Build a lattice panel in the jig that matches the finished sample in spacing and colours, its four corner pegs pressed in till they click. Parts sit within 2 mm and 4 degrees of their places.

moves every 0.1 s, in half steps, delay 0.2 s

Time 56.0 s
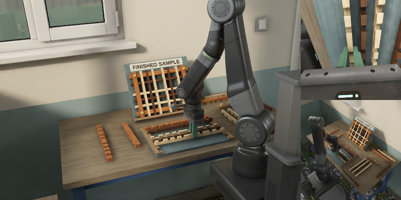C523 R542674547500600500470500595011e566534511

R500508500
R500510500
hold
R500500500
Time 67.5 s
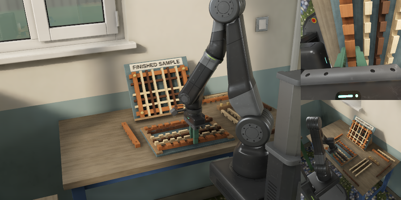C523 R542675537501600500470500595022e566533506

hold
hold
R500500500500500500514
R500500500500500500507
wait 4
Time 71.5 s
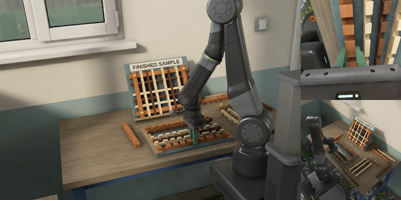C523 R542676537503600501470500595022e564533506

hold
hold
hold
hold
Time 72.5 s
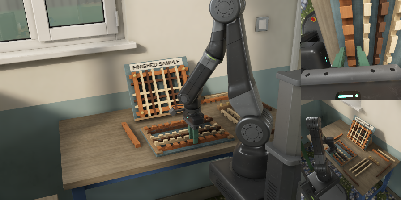C523 R541673537503600501470500595029e569532504

R487486521498500505500
R482496534499500503504
R480498539500500500514
R484500529500500500500
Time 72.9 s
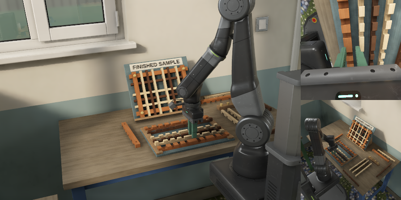C523 R540668540500600500470500595022e572531504

R493502514
R498502505501500502489
R501500502
hold
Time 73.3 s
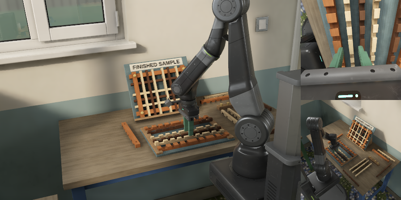C523 R537668545500600500470500595037e569532507

hold
hold
hold
R502508499
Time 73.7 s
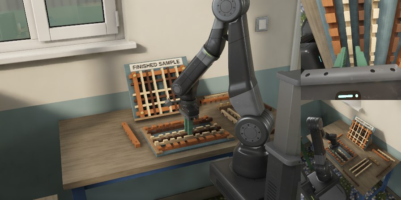C523 R537668545500600500470500595023e569532507

R504516498
R504524498
R504526498
R502522499
R501514502
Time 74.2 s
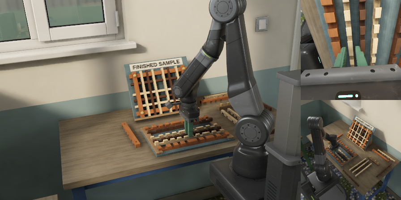C523 R537672545500600500470500595023e565534509

hold
hold
R502500499500500500478
hold
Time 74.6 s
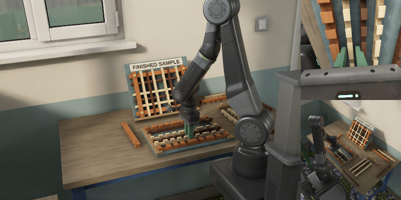C523 R537675545500600500470500595023e563534511

hold
R500498500
hold
hold
hold
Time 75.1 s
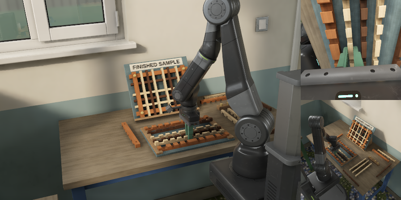C523 R537675545500600500470500596011e563534511

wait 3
R503502501501500497500
R505502502502500495500
R503502503
R499502503
hold
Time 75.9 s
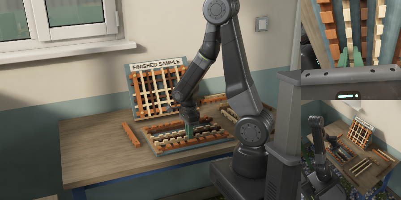C523 R538675545502600500470500596011e562534511

R498502501
R497502499
R498502496
hold
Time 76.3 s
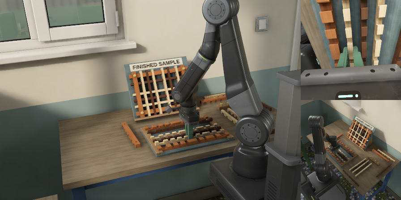C523 R538675545502600500470500595011e562535511

R500502496
R503504497
hold
R504504498
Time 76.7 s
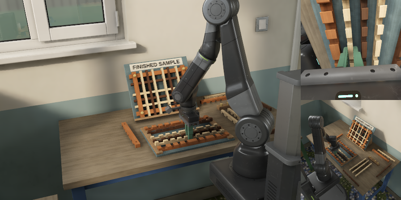C523 R538675545502600501470500595011e562534510

hold
R503504501
R501504502
hold
R500502500
hold
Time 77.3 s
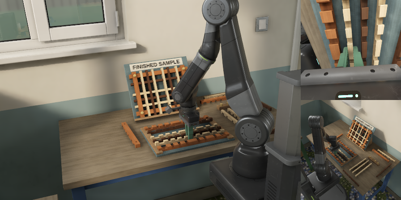C523 R538676545503600501470500596011e561535511

hold
R500500500500500500514
R500500500500500500507
hold
hold
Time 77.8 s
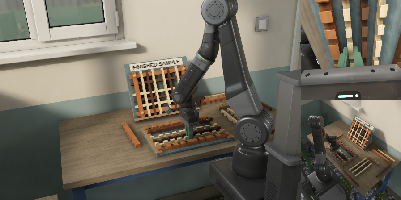C523 R538676545503600501470500595017e561535511

hold
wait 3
R502490499
R502478499
R502468499
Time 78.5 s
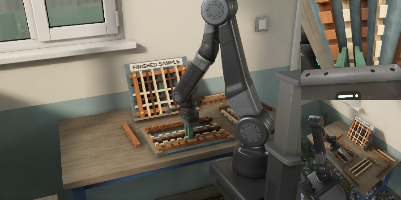C523 R538675545503600501470500595018e562535511

R501464502499500503504
R497474512
R493486529500500504500
R486496552499500503500
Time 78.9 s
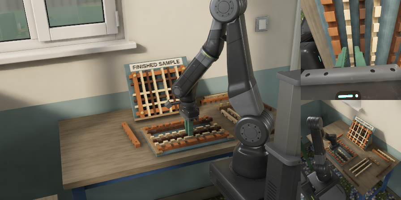C523 R537669546502600501470500596018e568532507

R481498572
R476500585
R475498587
R478498575
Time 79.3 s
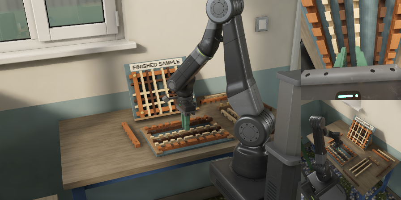C523 R533668560501600500470500595022e564535515

R484498557
R492500536
R496502517
R500502504
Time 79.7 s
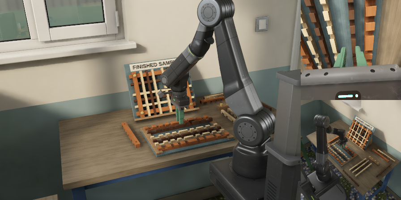C523 R530668573501600500470501595022e560538523

hold
hold
hold
hold
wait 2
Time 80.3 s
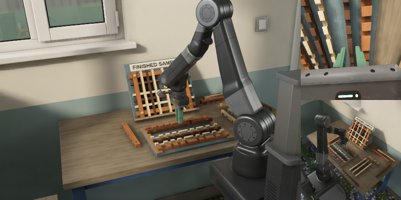C523 R529668574501600500470500595022e559538523

hold
R504506498
R504514498
R504524498
R501528497
R501522497
R500512500
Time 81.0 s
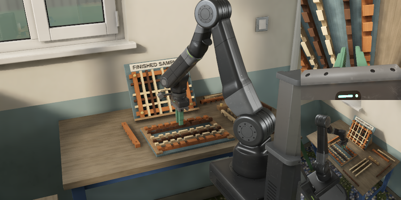C523 R530673574501600500470500596022e557540526

R502506499
hold
hold
R502498499500500500478
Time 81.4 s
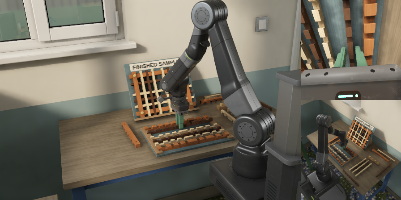C523 R530675574501600500470500595022e555541527

hold
hold
hold
hold
hold
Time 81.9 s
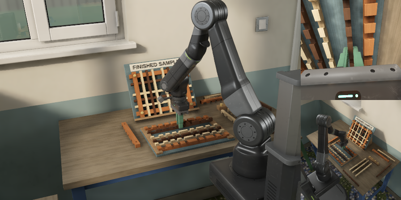C523 R530675574501600500470500596011e555541527

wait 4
R498500501499500503500
R497502503500498504500
R496502502
R496502500
hold
